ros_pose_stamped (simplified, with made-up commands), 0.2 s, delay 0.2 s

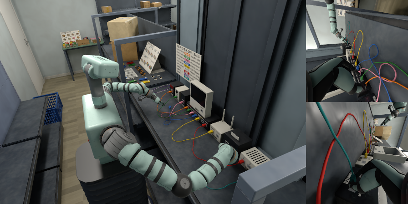R 618 -270 45, 71 2 -70, -2 100 1, 4, tips 14 28 105, 14 51 105, 6 38 52. L 436 260 115, 67 18 -72, -25 97 1, 14, tips 13 -20 104, 13 -58 105, 5 -36 62. Base. Camera -6 -838 882, 27 80 -53, 93 -36 -7
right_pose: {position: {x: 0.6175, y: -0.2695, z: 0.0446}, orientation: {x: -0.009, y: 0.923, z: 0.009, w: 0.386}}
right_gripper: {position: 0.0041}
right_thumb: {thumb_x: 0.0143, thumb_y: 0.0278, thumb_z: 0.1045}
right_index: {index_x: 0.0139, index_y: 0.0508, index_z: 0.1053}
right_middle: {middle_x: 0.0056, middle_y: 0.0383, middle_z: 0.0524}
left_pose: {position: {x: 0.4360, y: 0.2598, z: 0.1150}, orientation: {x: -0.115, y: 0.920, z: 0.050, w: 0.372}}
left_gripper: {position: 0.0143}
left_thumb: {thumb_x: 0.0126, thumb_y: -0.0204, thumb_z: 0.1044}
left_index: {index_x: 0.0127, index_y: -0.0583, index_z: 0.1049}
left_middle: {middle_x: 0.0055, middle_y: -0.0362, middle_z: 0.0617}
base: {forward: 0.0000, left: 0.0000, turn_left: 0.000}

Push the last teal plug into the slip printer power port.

right_pose: {position: {x: 0.6269, y: -0.2686, z: 0.0451}, orientation: {x: -0.009, y: 0.923, z: 0.009, w: 0.385}}
right_gripper: {position: 0.0000}
right_thumb: {thumb_x: 0.0149, thumb_y: 0.0439, thumb_z: 0.0988}
right_index: {index_x: 0.0163, index_y: 0.0350, index_z: 0.0993}
right_middle: {middle_x: 0.0056, middle_y: 0.0384, middle_z: 0.0523}
left_pose: {position: {x: 0.4353, y: 0.2598, z: 0.1152}, orientation: {x: -0.115, y: 0.920, z: 0.050, w: 0.373}}
left_gripper: {position: 0.0141}
left_thumb: {thumb_x: 0.0124, thumb_y: -0.0204, thumb_z: 0.1044}
left_index: {index_x: 0.0126, index_y: -0.0578, index_z: 0.1049}
left_middle: {middle_x: 0.0054, middle_y: -0.0366, middle_z: 0.0617}
base: {forward: 0.0001, left: -0.0001, turn_left: 0.000}
